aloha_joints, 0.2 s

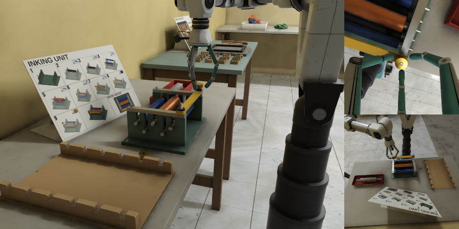R joints 87 65 -91 126 -94 88 -15, 362 -215 154, 0 0 -100, -25 -97 0, 43, tips 0 -28 200, 24 14 199, -24 14 200. Torso joints 370. Camera 179 836 457, 24 -90 -37, -97 -26 0
[1.525, 1.137, -1.580, 2.202, -1.643, 1.532, -0.254, 0.24, 0.000, -0.028, 0.200, 0.024, 0.014, 0.199, -0.024, 0.014, 0.200, 0.370]

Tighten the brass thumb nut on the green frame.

[1.540, 1.136, -1.594, 2.201, -1.639, 1.529, -0.821, 0.24, 0.000, -0.028, 0.200, 0.025, 0.015, 0.199, -0.024, 0.014, 0.200, 0.369]
